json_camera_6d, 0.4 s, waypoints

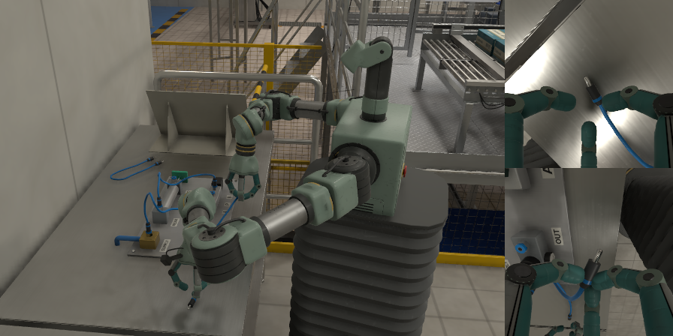R -34 95 1523, -8 94 34, 80 27 -54, 7, tips 0 -14 133, 4 9 132, -7 9 132. L -152 322 1272, -6 96 26, -96 -13 25, 32, tips 0 24 132, 21 -12 133, -21 -12 133. Base. Camera 912, 0 -89 -46
{"right": {"position": [-0.034, 0.095, 1.523], "rotation": [0.599, -0.222, 0.769, 0.796, 0.267, -0.543], "gripper": 0.007, "thumb": [0.000, -0.014, 0.133], "index": [0.004, 0.009, 0.132], "middle": [-0.007, 0.009, 0.132]}, "left": {"position": [-0.152, 0.322, 1.272], "rotation": [-0.275, 0.229, -0.934, -0.959, -0.130, 0.250], "gripper": 0.032, "thumb": [0.000, 0.024, 0.132], "index": [0.021, -0.012, 0.133], "middle": [-0.021, -0.012, 0.133]}, "base": [0.000, 0.000, 0.000]}

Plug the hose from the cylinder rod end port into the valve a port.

{"right": {"position": [-0.035, 0.096, 1.523], "rotation": [0.599, -0.222, 0.769, 0.796, 0.267, -0.543], "gripper": 0.005, "thumb": [0.000, 0.006, 0.118], "index": [-0.012, -0.007, 0.112], "middle": [0.011, -0.006, 0.112]}, "left": {"position": [-0.153, 0.357, 1.292], "rotation": [-0.275, 0.229, -0.934, -0.959, -0.130, 0.250], "gripper": 0.032, "thumb": [0.000, 0.024, 0.132], "index": [0.021, -0.012, 0.133], "middle": [-0.021, -0.012, 0.133]}, "base": [0.000, 0.000, 0.000]}
